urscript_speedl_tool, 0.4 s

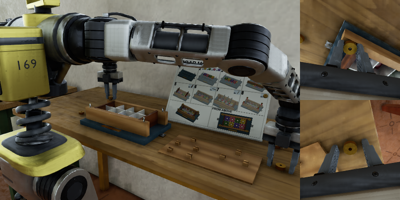R 388 379 592, 0 100 0, 73 0 -69, 48. L -187 300 1060, 0 100 0, 94 0 -33, 26. Base. Camera 1233, 0 29 96, 100 0 0

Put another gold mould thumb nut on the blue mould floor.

speedl(in_tool([0.000, 0.000, 0.000, 0.00, 0.01, 0.00]), a=5) # right
rq_move(255) # right
speedl(in_tool([0.000, 0.000, 0.000, 0.00, 0.00, 0.00]), a=5) # left
rq_move(255) # left
set_base([0.000, 0.000, 0.000])
